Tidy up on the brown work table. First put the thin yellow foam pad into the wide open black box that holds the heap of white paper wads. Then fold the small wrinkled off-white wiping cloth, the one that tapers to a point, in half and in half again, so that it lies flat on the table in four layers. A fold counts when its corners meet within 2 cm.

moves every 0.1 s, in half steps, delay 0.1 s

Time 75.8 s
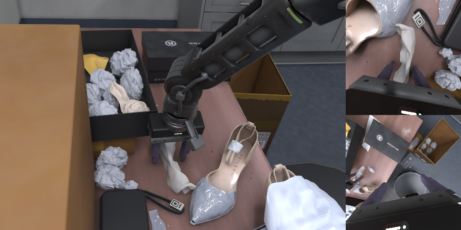C542 R573559461500600500557500582110e657482466 L509649375497599517402500481066e564518344

hold
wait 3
L502496502
hold
hold
L502496500
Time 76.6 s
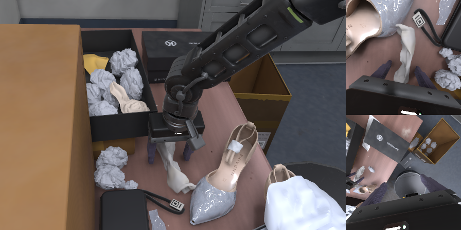C542 R573559461500600500557500582110e657482466 L509649375497599517402500481076e564518344

hold
L502496500
L502494498
L502494496
L504496496
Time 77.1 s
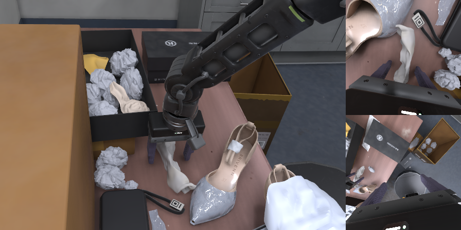C542 R573559461500600500557500582110e657482466 L509648374497599517402500481076e564518343

L504496485502500502500
L505496471502502502500
L508498461502504500500
L509498459504504500500
L509498457
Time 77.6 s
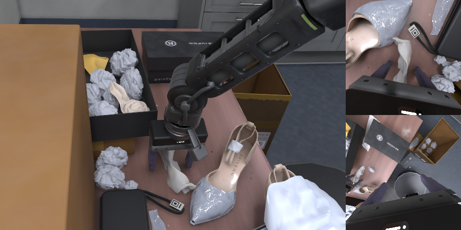C542 R573559461500600500557500582110e657482466 L511648365497598519401500483076e567518338

L509498455502502502500
L508500461502502502500
L506504467
L505504477
hold
